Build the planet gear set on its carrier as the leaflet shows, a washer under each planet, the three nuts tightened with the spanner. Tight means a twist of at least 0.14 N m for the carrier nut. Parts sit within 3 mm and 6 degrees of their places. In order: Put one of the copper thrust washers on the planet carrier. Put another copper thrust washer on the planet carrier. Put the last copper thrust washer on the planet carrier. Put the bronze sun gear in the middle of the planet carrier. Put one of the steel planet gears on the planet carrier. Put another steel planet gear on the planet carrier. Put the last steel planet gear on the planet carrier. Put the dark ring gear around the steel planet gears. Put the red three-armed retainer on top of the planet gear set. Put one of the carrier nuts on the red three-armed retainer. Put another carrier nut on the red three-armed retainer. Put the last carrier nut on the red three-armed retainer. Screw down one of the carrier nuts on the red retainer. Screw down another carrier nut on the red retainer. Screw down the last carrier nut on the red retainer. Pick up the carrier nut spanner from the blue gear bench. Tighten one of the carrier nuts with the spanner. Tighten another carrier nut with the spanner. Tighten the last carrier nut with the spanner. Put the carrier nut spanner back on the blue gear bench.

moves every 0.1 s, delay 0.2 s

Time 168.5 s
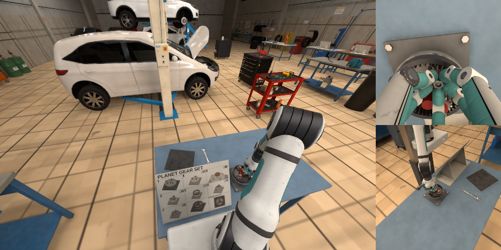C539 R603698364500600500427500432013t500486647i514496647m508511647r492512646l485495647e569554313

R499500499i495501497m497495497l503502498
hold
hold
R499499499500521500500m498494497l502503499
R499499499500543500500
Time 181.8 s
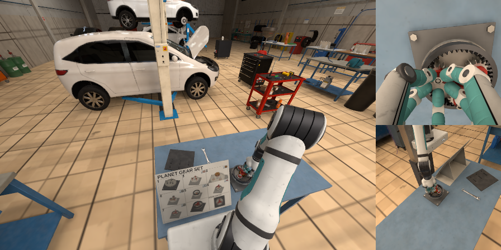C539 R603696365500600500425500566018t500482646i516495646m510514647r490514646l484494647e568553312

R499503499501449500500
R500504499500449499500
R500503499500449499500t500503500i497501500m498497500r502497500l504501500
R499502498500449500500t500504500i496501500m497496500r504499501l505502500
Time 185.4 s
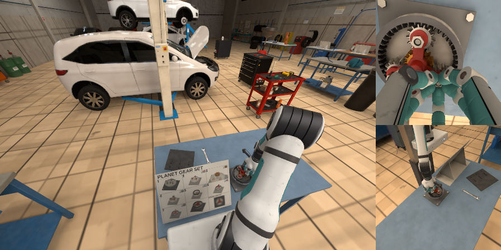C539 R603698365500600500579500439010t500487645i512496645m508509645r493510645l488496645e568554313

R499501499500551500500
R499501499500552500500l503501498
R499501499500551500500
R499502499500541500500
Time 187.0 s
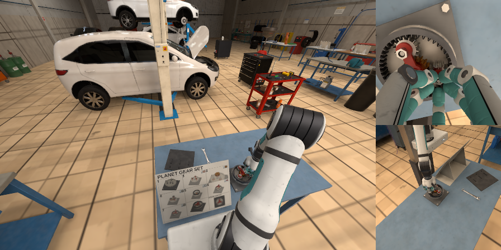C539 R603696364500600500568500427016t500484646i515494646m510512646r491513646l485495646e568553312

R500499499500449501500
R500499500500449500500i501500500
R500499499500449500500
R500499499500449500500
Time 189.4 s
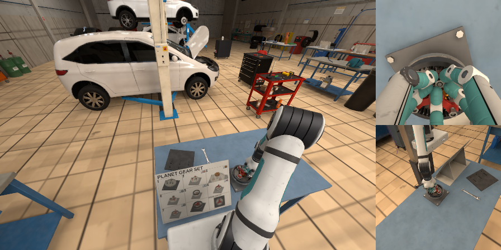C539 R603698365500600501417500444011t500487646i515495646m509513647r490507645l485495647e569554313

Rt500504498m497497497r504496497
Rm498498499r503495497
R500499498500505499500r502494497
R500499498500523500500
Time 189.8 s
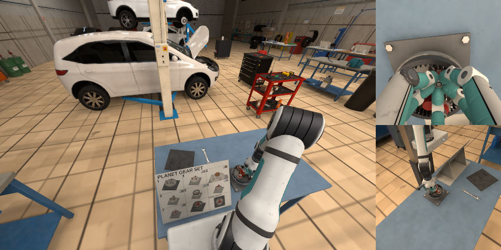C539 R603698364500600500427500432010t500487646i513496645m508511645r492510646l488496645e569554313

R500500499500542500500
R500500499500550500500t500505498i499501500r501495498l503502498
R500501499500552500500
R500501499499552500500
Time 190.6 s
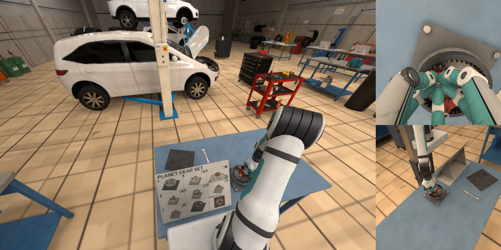C539 R603698365500600500415500553009t500487646i513496645m508511646r492510645l487496645e569554313

R499501499500552500500
R499502499500552500500i497501498m499502501
R499502499500552500500
R499501498500552500500
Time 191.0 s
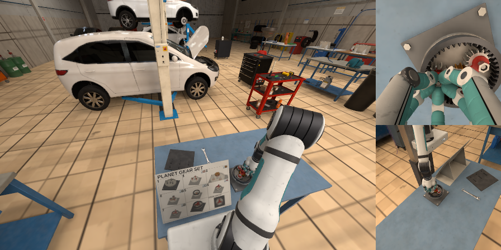C539 R603698365500600500476500597009t500487646i513496645m508511645r492510646l488496645e568554313

R499501499500552500500
R499501499500551500500
R499501499500551501500
R499501499500552501500t500504497i500502500m498498498l503501498
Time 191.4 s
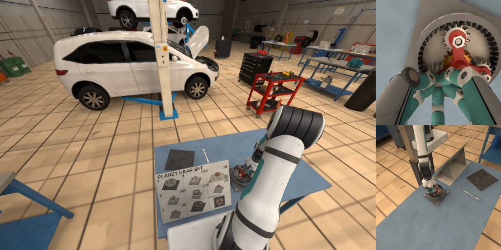C539 R603698365501600500551500586010t500488646i511496644m508512646r492510646l488496645e568554313

R499501499500552500500
R499501499500552500500
R500501499500552500500
R500501499500551500500
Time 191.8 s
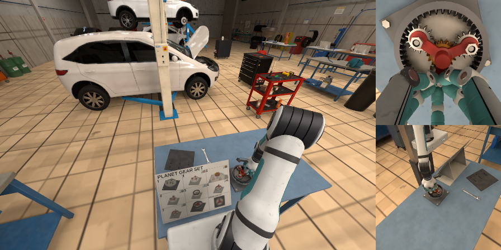C539 R603698364500600500597500525010t500488645i512497644m508512646r492509646l488496644e569554313

R500501499500551500500
R500501499500552500500
R500501499500552500500
R500500499500552500500
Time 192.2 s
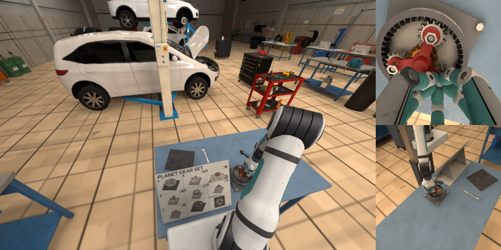C539 R603698364500600500587500450009t500488645i512496645m508512646r492509646l488496644e569554313

R500500499500552500500
R500500499500551500500t500503499i500502500r502495497l502501499
R500500499500551500500
R500500499500552500500
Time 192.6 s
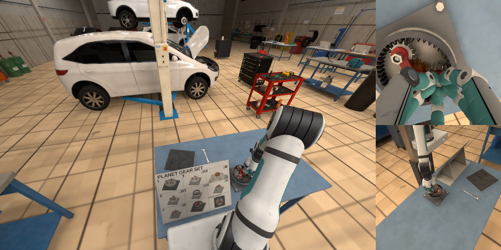C539 R603698364500600500536500407009t500488645i512496645m507511645r492509646l488496644e569554313

R500501499500546500500i498501499r503498498l502500499
R500501499500526500500
hold
hold
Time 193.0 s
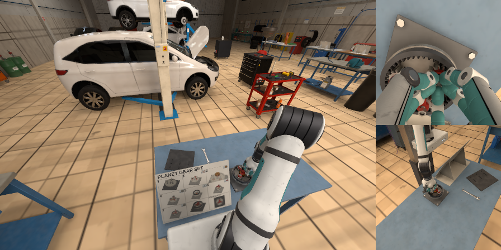C539 R603698364500600500469500405009t500488646i512497645m507511645r492509645l489496644e569554313

R500497498500479500500m500498500r502497498
R499493498500457500500t500501500i499500500m500499500r501499500l501500500
R499493499500449500500t500498500i501500500m500501500r499501500l499500500
R500496500500449500500t500495500i504498501m502503500r497504501l496499501
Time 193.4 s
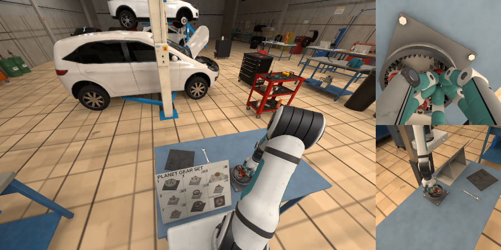C539 R603697364500600500487500401008t500489645i512497645m507511645r493509645l489496644e568554313

R500499499500449500500t500495501m502503501
R500500499500449500500i503498501m502502501r498503501l497499502
R500499499501449500500r499502501l498499501
R500499499501449500500i501499501
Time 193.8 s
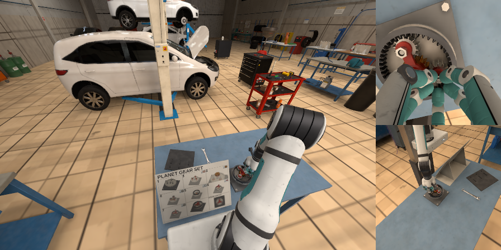C539 R603696364500600499561500421016t500484646i515496646m509513646r490512646l486495645e568553312

R500499499500449500500
R500500499500449500500
R499500499500449500500
R499499498500449500500
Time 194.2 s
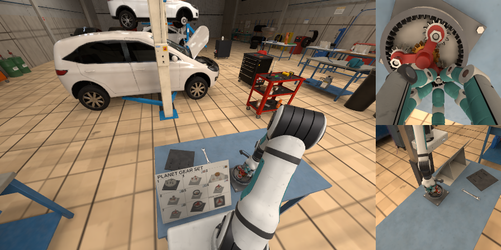C539 R603696364500600500599500486018t500483647i517494647m509514646r490514647l484494646e568553312

R500499499500449500500
R500499499500449500500
R500499499500449500500
R500499499500449500500
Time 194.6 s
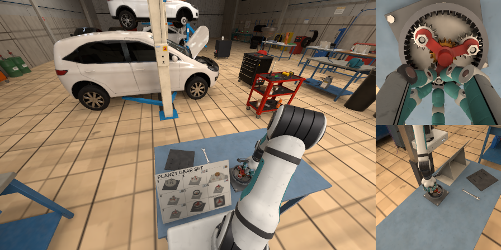C539 R603696364500600500580500559018t500483647i517494647m509514646r490514647l484494646e568553312

R500499499500449500500
R499499499500449500500
R499499499500449500500
R500500499500449500500
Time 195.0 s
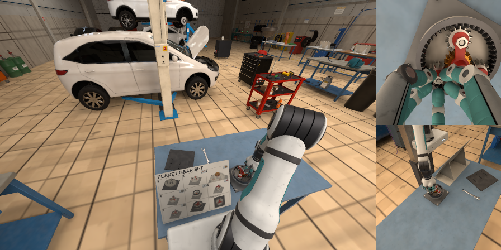C539 R603696364500600500516500599018t500483647i517494647m509514646r490514647l484494646e568553312

R500500500500449500500
R500499499500449500500
R499499499500449500500
R499501499500449500500
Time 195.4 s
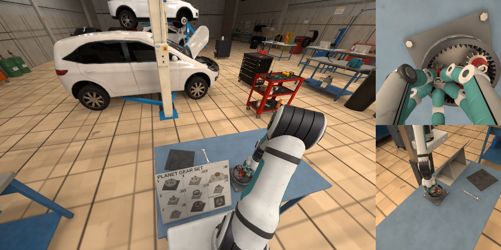C539 R603696365500600500442500581018t500483647i517494647m509514646r490514647l484494646e568553312

R500502499501449500500
R500503499501449500500
R500504499500449500500
R500504499500449499500t500504500i497501500m499498500r502498500l502501500
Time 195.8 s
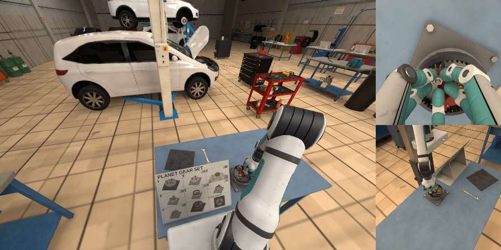C539 R603697364500600500400500508018t500483647i517494647m509514646r490514647l484494646e568554313

R499502498500449500500t500505500i495502500m498496501r504498501l504502501
R498501498500454500500
R499501498500472500500t500502499i497501498m498497498r502502500l502501498
Rt500501500i498501500m498498499r502502501l503501499
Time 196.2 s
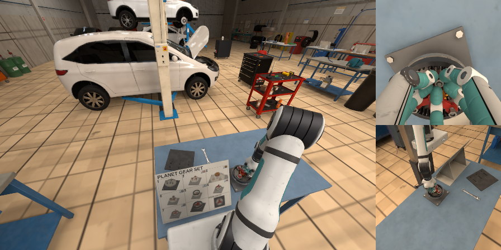C539 R603698365500600500417500444011t500487647i514495647m509512647r491508646l486495647e569554313

Ri498501500m498498499r503502500
hold
R499501498500505500500t500501499i498501499m498497498r504501500
R499501498500524500500i497501498m497497498r504501500
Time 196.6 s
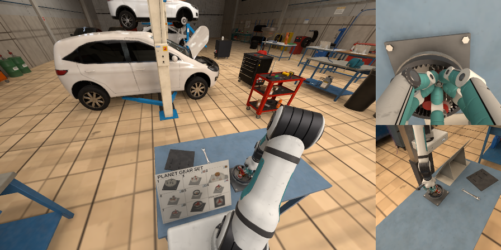C539 R603698365500600500427500431011t500487647i513496648m509512648r491509647l487495647e569554313

R499501498500543500500m497497498l501501499
R499501499500551500500t500502499r503501500
R499501499500552500500l502501499
R499501499499552500500i497502498m498499499r499499500
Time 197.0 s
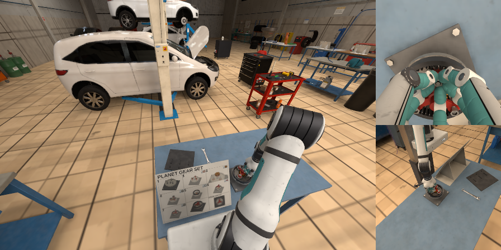C539 R603698365500600501405500468010t500486647i512495647m509510647r496512647l487496647e569554313

R499501499499553500500i497503498r498498499
R499501499500553500500t500503499
R499501499500552500500r498497499l503501498
R499500498500552500500t500504498
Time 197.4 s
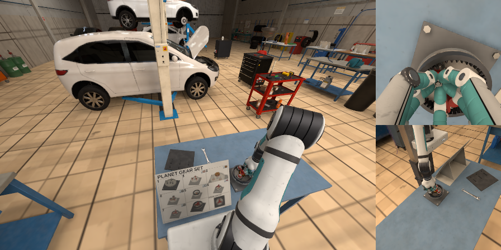C539 R603698365500600500410500543011t500486647i512495647m509510647r494512647l487496647e569554313

R499501499500553500500m498500500r500497499
R499501500500553500500i498501499r500497499
R499501500499552500500i499501500m498501500r500496499l504500499
R500501500499552500500r501496499
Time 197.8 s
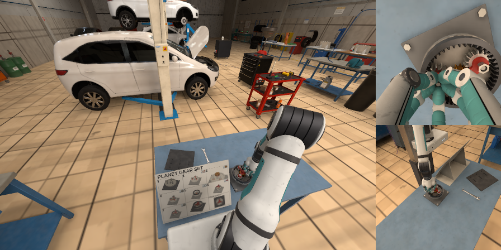C539 R603698365500600500466500594010t500488646i512496647m508509647r492511647l487497647e569554313

R500501499500553500500m498500499l504499499
R499501499500553500500
R499501499500552500500m498499499l504499498
R500501499500552500500r501496498
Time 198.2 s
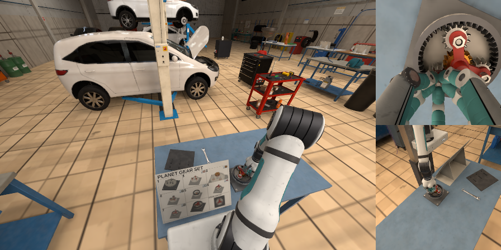C539 R603698365500600500542500591010t500488647i512496647m508511647r492511647l488497647e569554313

R500502499500553500500m498498499l504500498
R500501499500553500500i499501499
R500501499500552500500m498498499r501496498
R500501499500552500500
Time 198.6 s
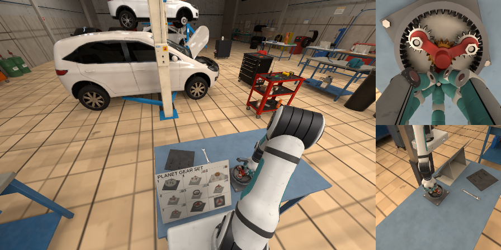C539 R603698365500600500594500535009t500488646i512496647m507511647r492510647l488496647e569554313

R500501499500553500500
R500501499500553500500i498502498m498498498r502496497
R500501499500552500500m498497498l504501498
R499501499500552500500
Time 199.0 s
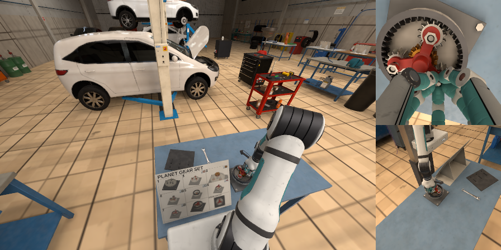C539 R603698364499600500587501451009t500488646i513496647m507511647r492510647l488496647e569554313

R499500499500553500500i497501499
R500500499500553500500r502496498
R500501499500552500500
R500501499500552500500
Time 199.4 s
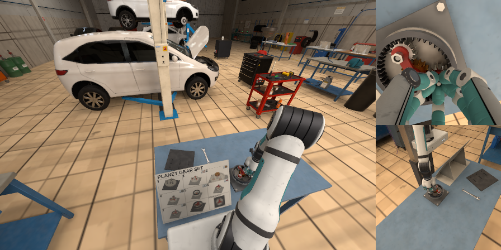C539 R603698364499600500527501404009t500488646i513496647m507510647r493510646l488496647e569554313

R500501499500546500500i497501499l503500499
R500501499499527499500
Ri496501499m498497499r502496499
R499501498500502500500
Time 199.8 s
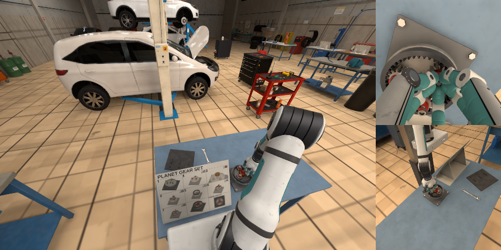C539 R603698365500600500468500405009t500488646i512496647m507510647r493510646l489496647e569554313

Rt500502500
Ri496501498
Rt500500499i499500498m499499498r500499498l501500499
Rt500496499i503499498m502503499r497503499l496499499
Rt500494499i505498498m503505499r496505499l494499499
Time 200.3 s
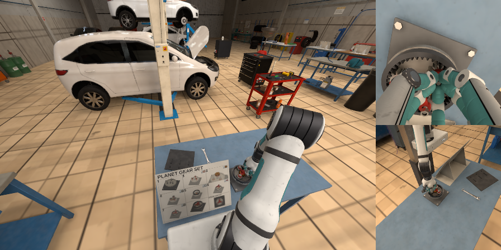C539 R603697364500600500466500406008t500487647i512496647m507510647r493509647l489496647e568554313

R500501499t500494499i505498498m503505499r496505499l494499499
Rt500497500i504499501m502504501r498504501l494499501
Rl494499501
R499498499t500500501m501501501l494499502
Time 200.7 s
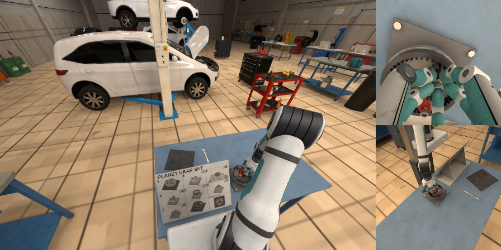C539 R603698364500600500466500406020t500481646i516494645m510514645r489514645l486495644e569554313

R499495499
R499492499l495500502
R499491500l497501502
R499493500l500501501
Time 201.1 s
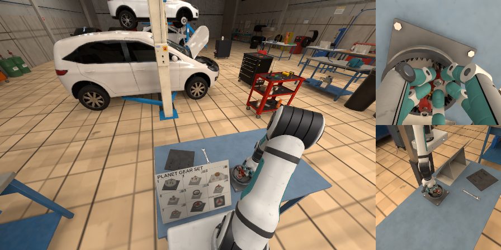C539 R603697364500600500466500406022t500481647i518494646m511516646r489515646l481493646e568554313

Rl503500500
hold
hold
R500493499500498500500
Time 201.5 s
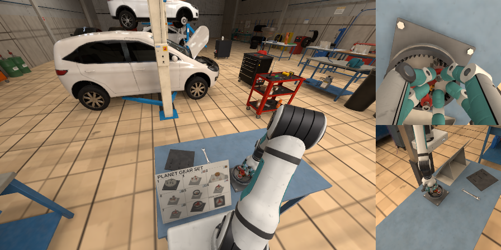C539 R603695365500600500466500406022t500481647i518494646m511516646r489515646l480494647e567553312

R499488498500493500500
R497490498500475500500
R496494498500457500500
R495496498500449500500
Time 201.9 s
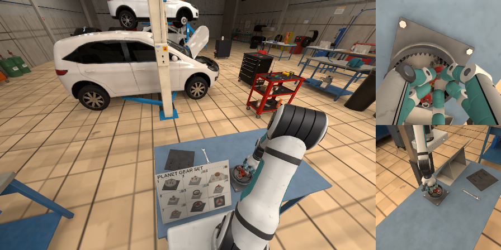C539 R603692364500600500470500404022t500481647i518494646m511516646r489515646l482494647e566551310

R495497497500447500500
R495497497500447500500
R494498497500448500500
R494498498500448500500
